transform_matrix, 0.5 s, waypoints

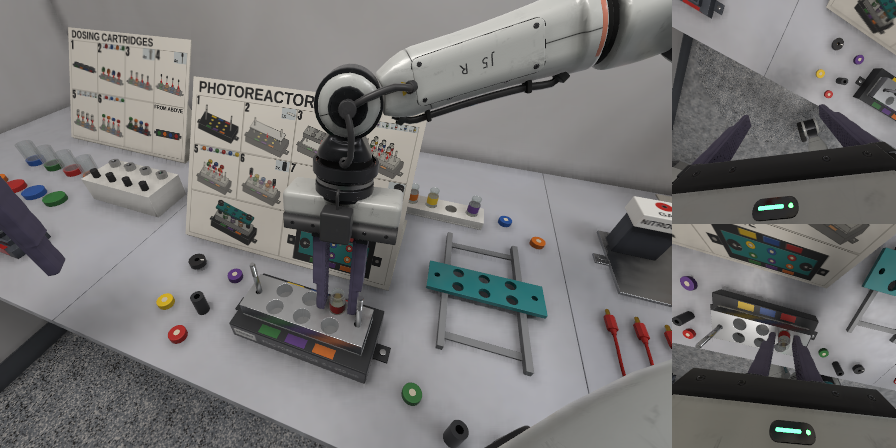R 368 -141 82, -17 12 -98, -62 -79 1, 31. L 495 225 186, 0 0 -100, -15 -99 0, 128. Base. Head -25 43. Camera 145 -35 450, 67 -31 -68, -42 -91 0
right matrix: 0.770 -0.616 -0.168 0.368 -0.603 -0.788 0.124 -0.141 -0.208 0.006 -0.978 0.082; gripper: 0.031
left matrix: 0.988 -0.153 0.001 0.495 -0.153 -0.988 -0.004 0.225 0.001 0.004 -1.000 0.186; gripper: 0.128
base: 0.000 0.000 0.000
head: -0.435 0.743

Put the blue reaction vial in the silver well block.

right matrix: 0.770 -0.616 -0.167 0.369 -0.603 -0.788 0.124 -0.149 -0.208 0.006 -0.978 0.118
left matrix: 0.988 -0.151 0.002 0.495 -0.151 -0.988 -0.005 0.225 0.002 0.005 -1.000 0.186
